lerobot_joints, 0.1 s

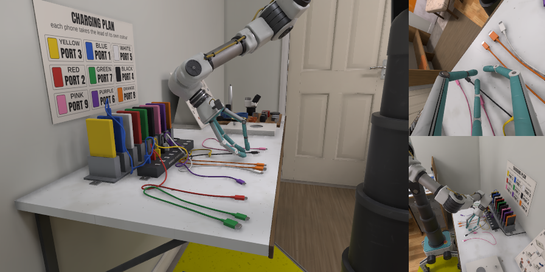R joints 47 36 -84 83 82 -101 36, 340 -253 31, -65 -15 -74, 72 17 -67, 22, tips 0 -4 198, 20 14 201, -20 13 200. Torso joints 520. Base. Camera 214 562 286, 30 -92 -25, -95 -30 -2
{"j1.pos": 47.4, "j2.pos": 35.9, "j3.pos": -84.4, "j4.pos": 82.8, "j5.pos": 82.0, "j6.pos": -100.7, "j7.pos": 36.3, "grip.pos": 13, "thumb_x.pos": 0.0, "thumb_y.pos": -4.0, "thumb_z.pos": 198.2, "index_x.pos": 19.8, "index_y.pos": 13.5, "index_z.pos": 201.0, "middle_x.pos": -20.3, "middle_y.pos": 13.2, "middle_z.pos": 200.3, "t1.pos": 520.4, "forward.pos": 0.0, "left.pos": 0.0, "turn_left.pos": 0.0}

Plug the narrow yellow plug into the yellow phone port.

{"j1.pos": 47.7, "j2.pos": 37.8, "j3.pos": -80.6, "j4.pos": 81.5, "j5.pos": 86.5, "j6.pos": -100.4, "j7.pos": 40.9, "grip.pos": 9, "thumb_x.pos": 0.0, "thumb_y.pos": -3.9, "thumb_z.pos": 198.2, "index_x.pos": 17.0, "index_y.pos": 9.4, "index_z.pos": 199.5, "middle_x.pos": -16.9, "middle_y.pos": 10.0, "middle_z.pos": 199.6, "t1.pos": 520.4, "forward.pos": 0.0, "left.pos": 0.0, "turn_left.pos": 0.0}
